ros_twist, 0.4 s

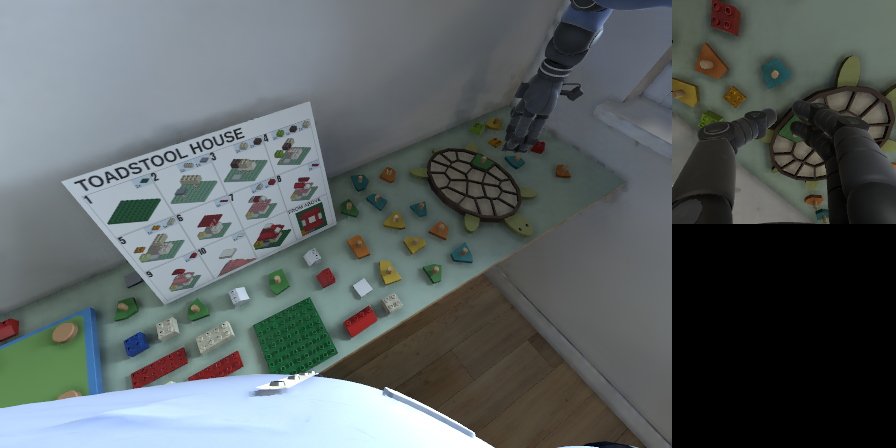R 860 -306 89, 0 0 -100, -100 -2 0, 18, tips 0 -21 177, 15 20 178, -15 20 178. Base. Camera 128 11 612, 56 13 -82, 22 -97 -1

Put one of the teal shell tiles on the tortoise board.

twist: {linear: {x: 0.014, y: -0.046, z: -0.006}, angular: {x: -0.01, y: 0.00, z: 0.66}}
gripper: {position: 0.018}
thumb: {thumb_x: 0.000, thumb_y: 0.000, thumb_z: 0.000}
index: {index_x: 0.000, index_y: 0.000, index_z: 0.000}
middle: {middle_x: 0.000, middle_y: 0.000, middle_z: 0.000}
cmd_vel: {linear: {x: 0.000, y: 0.000}, angular: {z: 0.000}}
